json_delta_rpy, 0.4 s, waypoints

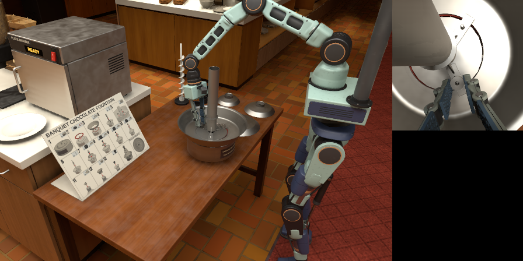R 545 84 141, -20 11 -97, 45 89 1, 24. Base. Camera 151 1313 923, 27 -80 -54, -95 -33 1

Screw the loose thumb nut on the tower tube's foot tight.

{"arm": {"position": {"x": -1.7, "y": -1.5, "z": -0.1}, "rotation": {"roll": -0.2, "pitch": 0.3, "yaw": -28.2}, "grip": 0.11}, "base": {"forward": 0.1, "left": 0.1, "turn_left": 0.0}}
